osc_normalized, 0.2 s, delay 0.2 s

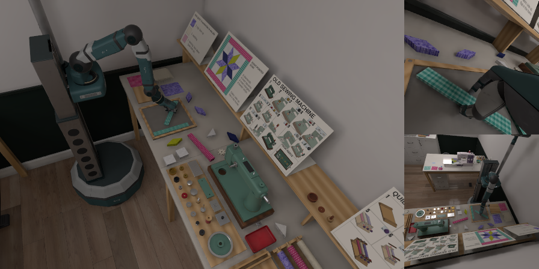R 511 -159 26, 13 16 -98, 79 -61 0, 16, tips 15 24 125, 15 66 126, 7 43 69. Base. Camera 97 -1354 1247, 32 58 -75, 91 -42 7

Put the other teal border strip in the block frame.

[-0.023, 0.026, 0.002, 0.052, -0.062, -0.095, 0.97, 0.000, 0.000, 0.000, 0.000, 0.000, 0.000, 0.000, 0.000, 0.000, 0.000, 0.000, 0.000]
